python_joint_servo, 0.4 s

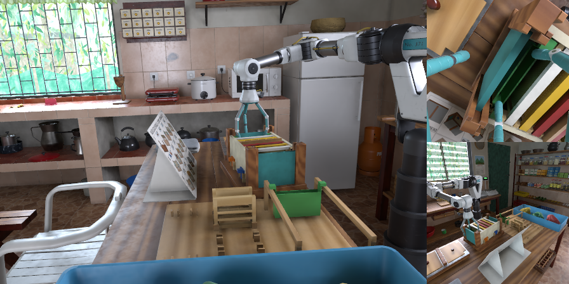R joints 79 98 -90 100 -90 79 104, 351 -547 150, 0 1 -100, 21 98 1, 113, tips 0 -58 200, 56 35 199, -56 34 199. Torso joints 419. Base. Camera 1018 672 496, -36 -90 -26, -92 38 -4
arm.servo_j([1.384, 1.714, -1.565, 1.745, -1.575, 1.374, 1.816])
arm.gripper.move(0.113)
arm.move_thumb(0.000, -0.058, 0.200)
arm.move_index(0.056, 0.035, 0.199)
arm.move_middle(-0.056, 0.034, 0.199)
torso.move(0.419)
base.move(0.000, 0.000, 0.000)

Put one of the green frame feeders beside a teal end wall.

arm.servo_j([1.396, 1.721, -1.538, 1.751, -1.569, 1.414, 1.815])
arm.gripper.move(0.104)
arm.move_thumb(0.000, -0.056, 0.199)
arm.move_index(0.052, 0.030, 0.199)
arm.move_middle(-0.052, 0.030, 0.199)
